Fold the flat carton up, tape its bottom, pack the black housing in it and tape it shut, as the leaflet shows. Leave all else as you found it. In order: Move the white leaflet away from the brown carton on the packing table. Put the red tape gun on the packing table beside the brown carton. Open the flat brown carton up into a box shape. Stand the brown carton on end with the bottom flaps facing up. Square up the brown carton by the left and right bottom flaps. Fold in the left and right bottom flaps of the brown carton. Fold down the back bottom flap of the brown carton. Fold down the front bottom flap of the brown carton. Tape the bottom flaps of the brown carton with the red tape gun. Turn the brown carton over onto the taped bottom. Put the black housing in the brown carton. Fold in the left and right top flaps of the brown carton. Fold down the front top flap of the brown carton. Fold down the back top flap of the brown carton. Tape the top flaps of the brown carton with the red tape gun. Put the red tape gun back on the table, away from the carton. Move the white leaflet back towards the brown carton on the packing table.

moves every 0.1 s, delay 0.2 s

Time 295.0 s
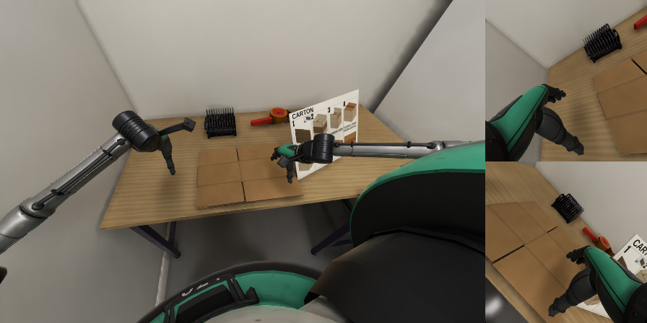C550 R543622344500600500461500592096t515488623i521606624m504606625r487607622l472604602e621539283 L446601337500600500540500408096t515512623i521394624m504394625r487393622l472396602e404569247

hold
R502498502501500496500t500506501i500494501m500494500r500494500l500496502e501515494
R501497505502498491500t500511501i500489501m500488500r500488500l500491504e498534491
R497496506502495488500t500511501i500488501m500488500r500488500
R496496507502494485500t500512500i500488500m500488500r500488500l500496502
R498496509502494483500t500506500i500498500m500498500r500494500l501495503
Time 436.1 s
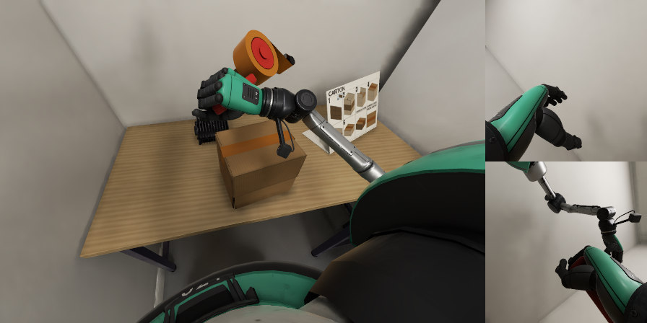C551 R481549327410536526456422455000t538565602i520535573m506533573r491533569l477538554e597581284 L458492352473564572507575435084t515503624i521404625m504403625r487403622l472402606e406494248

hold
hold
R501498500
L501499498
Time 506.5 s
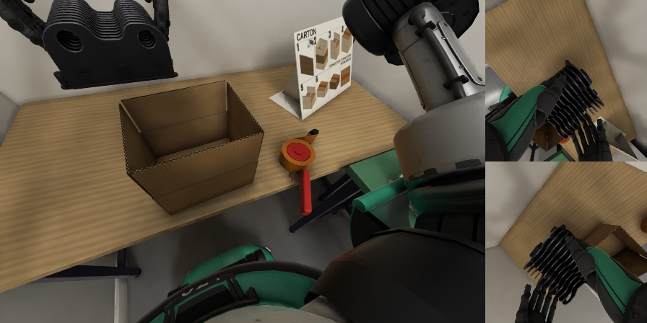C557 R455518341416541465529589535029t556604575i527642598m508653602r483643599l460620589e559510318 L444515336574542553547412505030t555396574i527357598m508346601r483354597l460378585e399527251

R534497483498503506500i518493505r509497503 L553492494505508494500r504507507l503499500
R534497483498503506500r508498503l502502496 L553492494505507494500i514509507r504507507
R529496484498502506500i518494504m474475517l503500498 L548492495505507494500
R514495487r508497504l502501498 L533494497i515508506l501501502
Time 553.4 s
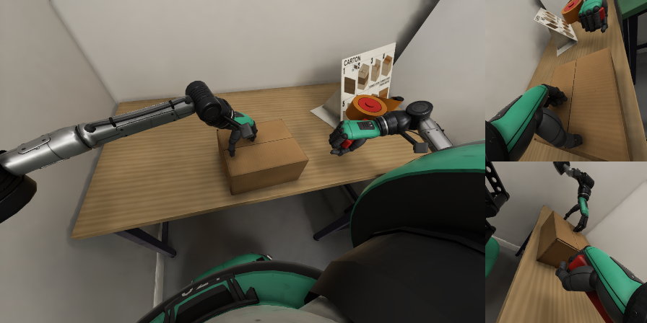C554 R584601345465593509407464509000t536561604i520537575m506535574r491534569l477537554e617570261 L508596337500600500432500426076t518499624i520408625m503409624r488406622l472404607e422545270

R495481541510516507500t499507496m498507479r499508477
R495479538510515507500t499508495r499508478
R496478535510515507500t499509495r499508477
R497478533510515508500t499509495r499509478e493508503
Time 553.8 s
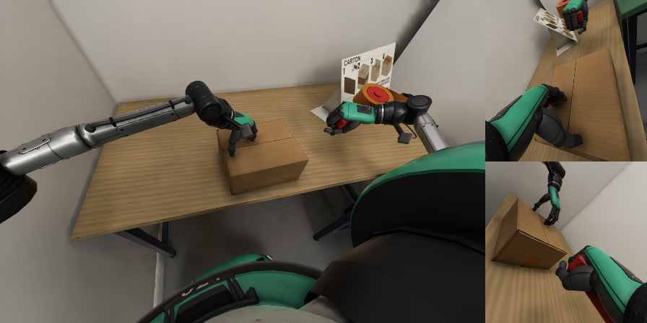C554 R582593363458586528416451525000t536562604i520536575m505535573r491533569l477537554e614573266 L508596337500600500432500427076t518499624i520408625m503409624r488406622l472404607e422545270

R498475531509515509500t498509494
R499473527508515509500t498510494m498507479
R499471523507514510500t498510493
R499470519507513511500m499507478r499508477
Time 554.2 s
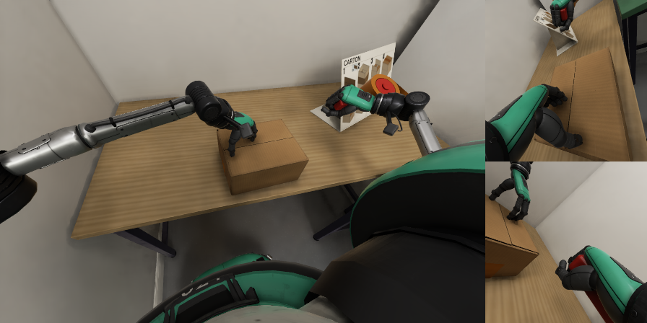C554 R580582377453574548434434536000t537563603i520536575m505535573r491533569l477537554e610577268 L508596337500600500432500427077t518500624i520408625m503409624r488406622l472404607e422545270

R498469515505513512500t498510493r499509478
R497468512504512512500m499507478
R497467510504512512500r498509478e497505495
R497468507503512513500
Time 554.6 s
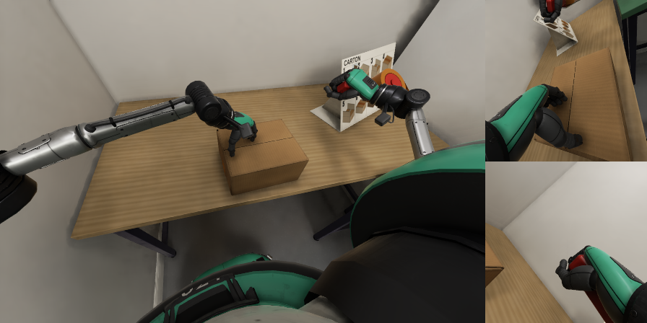C554 R579570383450562560453422540000t537564602i520536575m505534573r491533569l477537554e606581268 L508596337500600500432500427077t518500624i520408625m503409624r488406622l472404607e422545270

R497470504502511513500t498510493
R497471503502511513500
R496472503503511513500m499507478
R495474503503511513500t498510494
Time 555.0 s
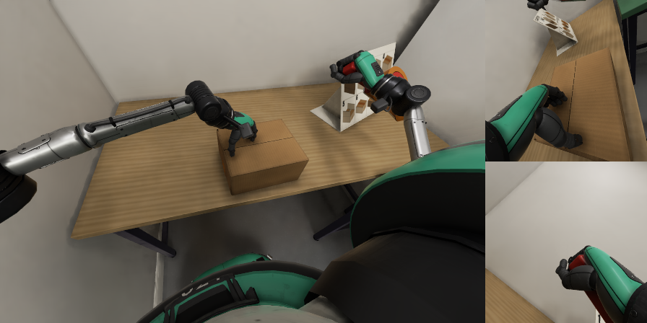C554 R578556386448548571478413543000t537565601i520536575m505534573r491533569l477537554e604584265 L508596337500600500432500427077t518499624i520407625m503409624r488406622l472404607e422545270

R495477502502511513500
R496478500503511512500e522481487
R496479497504511512500t497510494
R493481496505510513500i499506477e553434488
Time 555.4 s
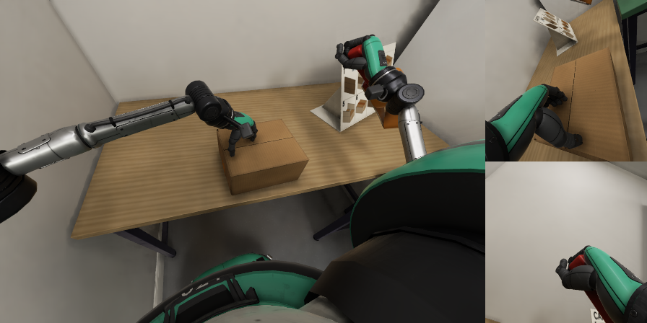C554 R576543386452532582508409540000t537565601i520536574m505534573r491533569l477537554e607582261 L508596337500600500432500427077t518499624i520407625m503409624r488406622l472404607e422545270

R490483495505510513500r498509478e538444497
R492487496504511513500t497510493e517470504
R495489496505511512500e503492506
R495491495506511512500t497510493m499507478
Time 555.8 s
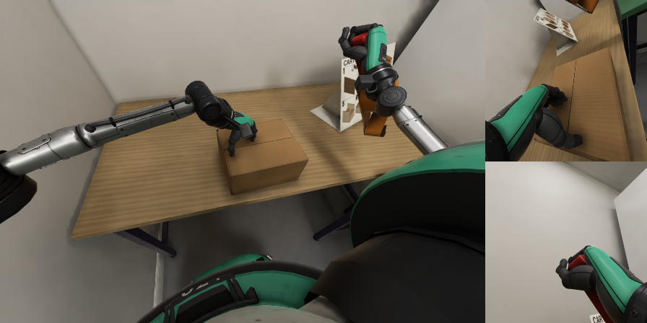C554 R573535383460515590533410530000t537565602i519536574m505534573r491533569l477537554e621564259 L507596337500600500432500427077t518499624i520407625m503409624r488406622l472404607e422545270

R495490494507511512500i500506477
R494492493507510512500
R494494492507510512500t497510494
R494496491508509512500i501506478
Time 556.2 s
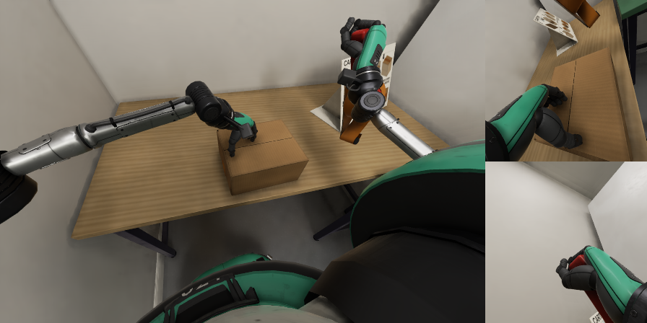C554 R572531381471500596552416516000t537566601i519536574m505534573r490533569l477537554e618567263 L508596337500600500432500427077t518499624i520407625m503408624r488406622l472404607e422545270

R493496490509509512500m500507478
R493497489509509512500r499509478e484516514
R492498487509509512500e482517514
R493499488509508511500
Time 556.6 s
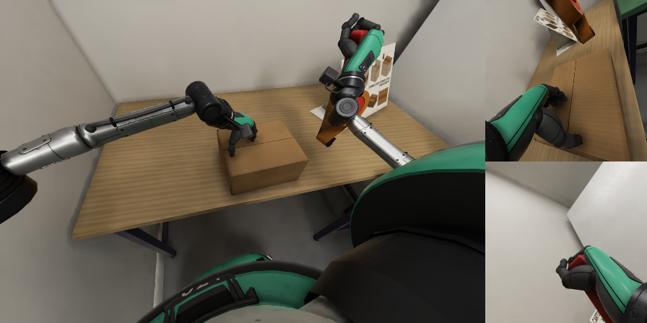C554 R570528376486483598568427497000t537565601i519536574m505534573r490533569l477537554e612575268 L508596337500600500432500427077t518499624i520407625m503408624r488406622l472404607e422545270

R495500493506505507500
hold
hold
hold
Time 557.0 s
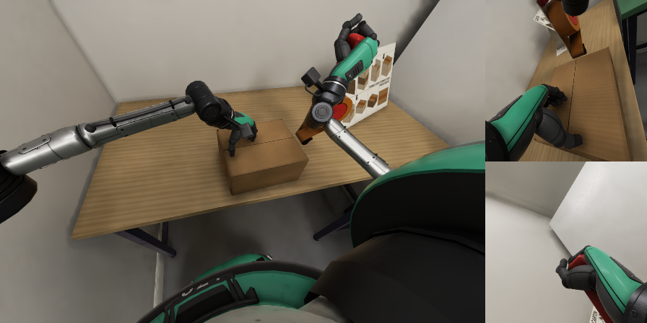C554 R568527370499471596576438482000t537565601i520536574m505534573r490533569l477537554e606580271 L508596337500600500432500427077t518499624i520407625m503408624r488406622l472404607e422545270

hold
Rt496510493
R498502502
R490512500500498497500
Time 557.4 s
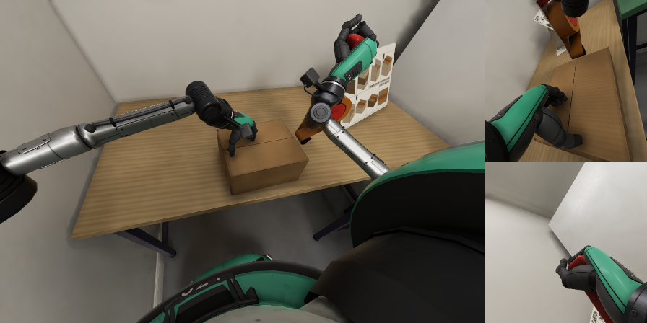C554 R568527371498471596576438482000t537565601i520536574m505534573r490533569l477537554e606580271 L508596337500600500432500427077t518499624i520407625m503408624r488406622l472404607e422545270

R481522498501497495500
R479524498502497494500
R481518498502498495500m500507478
R483510498t497509494
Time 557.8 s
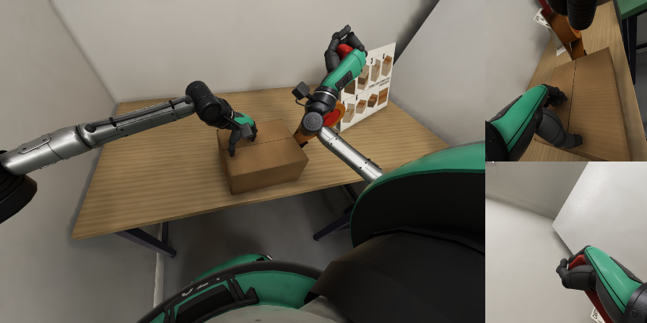C554 R562534369494468595573434483000t537566601i520536574m505534573r490532569l477537554e605581271 L508596337500600500432500427077t518499624i520407625m503408624r488406622l472404607e422545270

R484504498499499498500r500509478e496502504
R486501499e496501505
R487501499499500500500t497509495
R491501500
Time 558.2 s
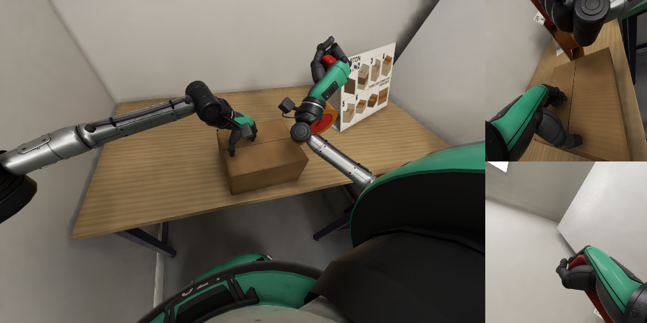C554 R555536367491467594570431482000t537566601i520535574m505534573r490533569l477537554e604582272 L507596337500600500432500427077t518500624i520407625m503409624r488406622l472404607e422545270

Rr500509478
Ri501507478
hold
R500499501
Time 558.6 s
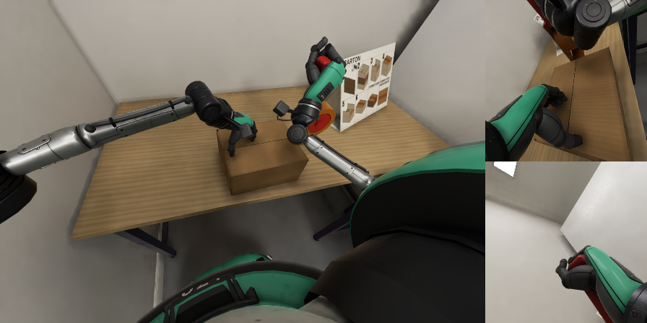C554 R553537367490467594568429482000t537565602i520535574m505534573r490533569l477537554e604582272 L507596337500600501432501427077t518500624i520408625m503409624r488406622l472404607e422545270

R502493501
R503486501497501506500t496509495
R503482502
R503482502497500506500
R502482502
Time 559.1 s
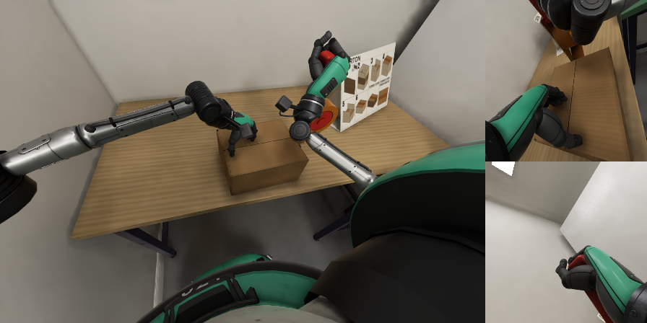C554 R554532367490467594569430482000t537565602i520535574m505534573r491533569l477537554e604581273 L507596337500600501432501427077t518500624i520408625m503409624r488406622l472404607e422545270

R502482502497500506500
R502482502497501507500e493503508
R500484501497501508500
R493492499497501508500
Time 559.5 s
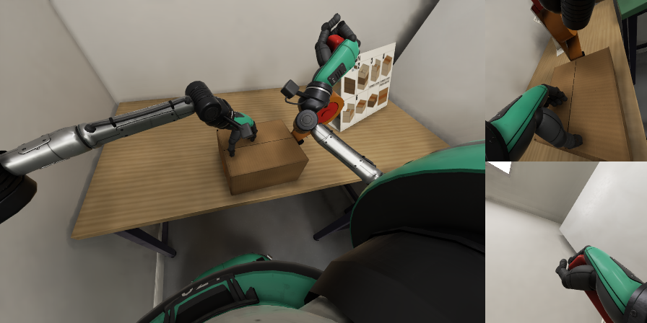C554 R556524367491468594571432483000t537565602i520535574m505533573r491533569l477537554e604581274 L507596337500600500432501427077t518500624i520407625m503409624r488406622l472404607e422545270

R487499498m500508479
R487504499
R490505500t497509494r500510478
R491506500
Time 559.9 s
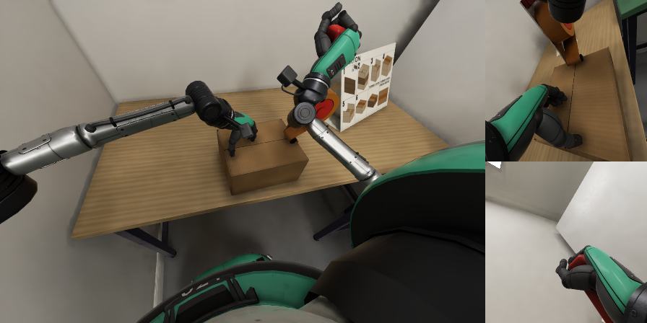C554 R552522366494469595575436484000t537565602i520535574m506533573r491532569l477537554e599584277 L508596337500600500432500427077t518499624i520407625m503408624r488406622l472404607e423545270

R491506501
R494506502
hold
hold
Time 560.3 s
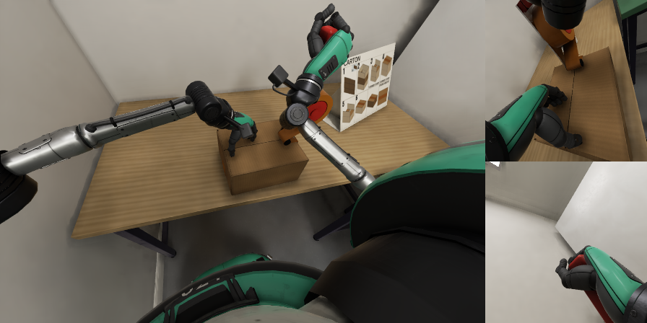C554 R549523365494470595575436485000t538565601i520535574m506534573r491532569l477537554e597585278 L508596338500600500432500427077t518499624i520407625m503408624r488406622l472404607e422545271

hold
R499506504 L499496498499501500500t497501500m501498501r500499500
R499507504 L497475500t497502500i501498500m501497501r500498500l500499500e495486500
R499507504 L494455508500499497500t499504500i500497500m501498501r500498500l500498499e494479501
R499507502501500501500t496509495 L489447514500497495500m500498500r500498500e494478500
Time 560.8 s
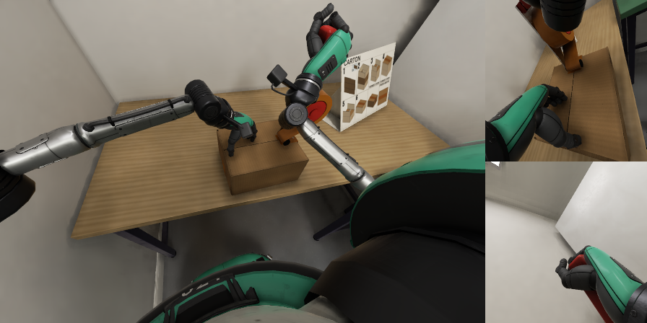C554 R549523365494471595575436485000t538565601i520535574m506534573r491532569l477537554e596585277 L507592337500600500432500427079t515500624i521406625m504406625r488405622l472404607e421543270

R498508502 L484447516500496494500m500498500
R496508502 L482446518500496494500
R488508500502500498500 L482448518500496494500
R479508496503500495500 L483449518500495494500
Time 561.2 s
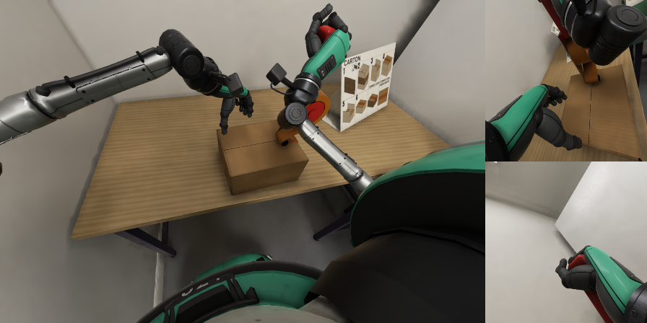C554 R548523365494471596576437486000t538565602i520535574m506534573r491532569l477537554e595586278 L501570343508600501436505423085t515503624i521403625m504403625r488403622l473404607e419535270

R474509495504500493500e494502506 L482449519500494494500e499481500
R473510495504500493500e493501506 L480450520500494492500e499481499
R472511496504500493500 L477452522501492489500
R472512496504500493500 L475454524501489486500
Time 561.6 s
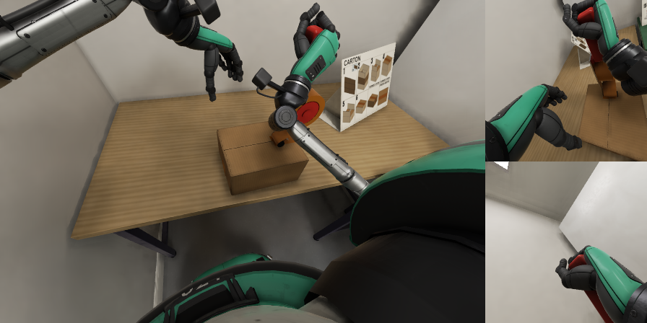C554 R539522362492470595572432485000t538565602i520535574m506534573r491533569l477537554e592587281 L494548350517598502443512419085t515503624i521403625m504403625r488403622l473404606e418527270

R472512496504500494500 L474456525501488485500
R473513496504500495500r499509478 L474456526501487484500
R473512496504500496500 L475457525502487484500
R474512496504500496500m499507479 L477461523501488486500
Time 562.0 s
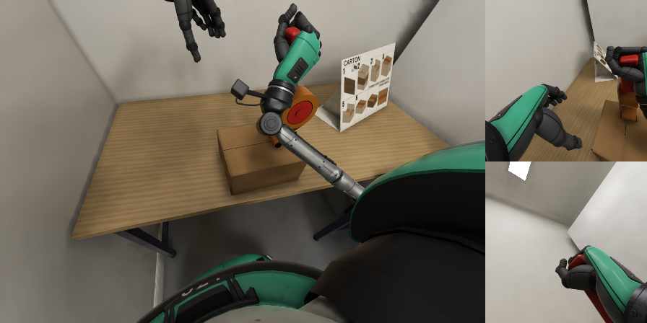C554 R527523359488469594564425483000t538565602i520535574m506534573r491533569l477537554e587588283 L484528359537593508461523411085t515503624i521403625m504403625r488403622l473404606e417524269

R474512496504500497500e487504506 L486475515501493491500
R474512495504499498500i500507478e485504506 Le499495499
R473512495503499499500e483505505
R473512496503500499500 L500501502
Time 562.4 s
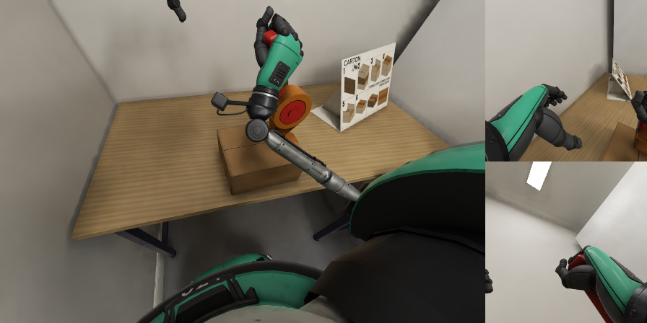C554 R516523356485467593555419480000t538565602i520535574m505534573r491533569l477537554e584589285 L478516365548586514475529408085t515503624i521403625m504403625r488403622l473404606e417521268

R474510496503500500500
R474509496503499500500
R474509495503499500500
R474510494503500499500
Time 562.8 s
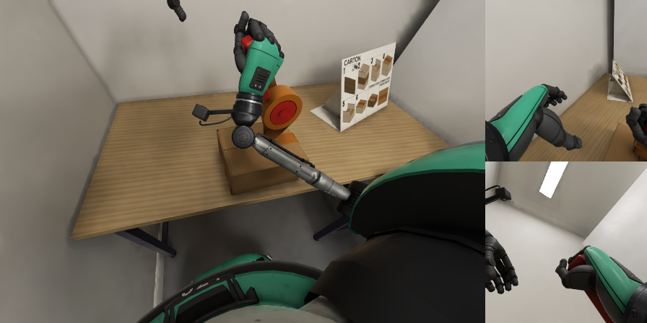C554 R505525353481466592547415478000t538565602i519535574m505534573r491533569l477537554e579590286 L478517365548587514474529408085t515503624i521403625m504403625r488403622l473404606e417521268

R474512494502500499500
R474513494502499499500
R473513495502499499500e483502504
R473513496502499499500i501507478
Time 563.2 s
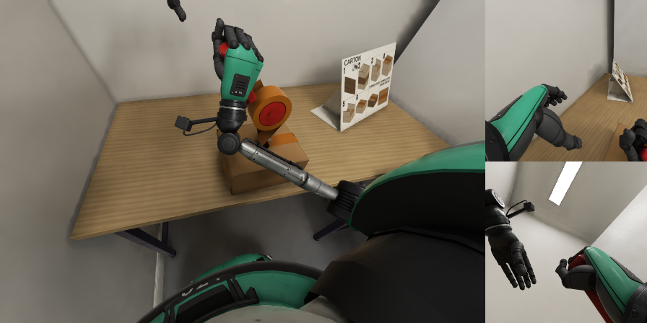C554 R495527349478465591539411475000t538565602i519535574m505534573r491533569l477537554e573591287 L478517365548587514474529408085t515503624i521403625m504403625r488403622l473404606e417521268

R474513496502500499500
R475513495501500499500m500508479
R476512495501499499500
R476512496501499500500
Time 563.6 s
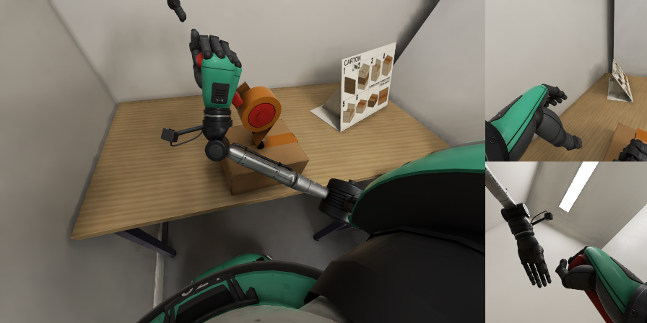C554 R484530347475464590530409472000t538565602i520535574m505534573r491533569l477537554e568591289 L478517365548587514474529408085t515503624i521403625m504403625r488403622l473404606e417521268

R476511496501500500500
R475511495501500499500
R475511494501499499500e482500502
R476512493501499499500
